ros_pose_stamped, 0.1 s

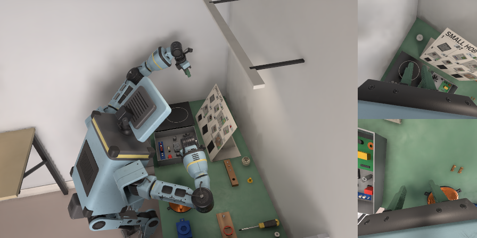R 393 -212 98, 1 0 -100, 16 -99 0, 59. L 663 270 352, 29 -1 -96, 0 -100 1, 22. Base. Camera -58 -1140 1454, 30 67 -68, 88 -47 -8
right_pose: {position: {x: 0.3928, y: -0.2120, z: 0.0984}, orientation: {x: -0.997, y: -0.082, z: -0.005, w: 0.002}}
right_gripper: {position: 0.0591}
left_pose: {position: {x: 0.6627, y: 0.2699, z: 0.3525}, orientation: {x: 0.989, y: 0.001, z: 0.149, w: 0.007}}
left_gripper: {position: 0.0220}
base: {forward: 0.0000, left: 0.0000, turn_left: 0.000}

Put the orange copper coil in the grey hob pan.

right_pose: {position: {x: 0.3706, y: -0.2568, z: 0.0984}, orientation: {x: -0.998, y: -0.060, z: 0.000, w: -0.002}}
left_pose: {position: {x: 0.6627, y: 0.2700, z: 0.3525}, orientation: {x: 0.989, y: 0.001, z: 0.149, w: 0.006}}
base: {forward: -0.0002, left: 0.0002, turn_left: 0.000}
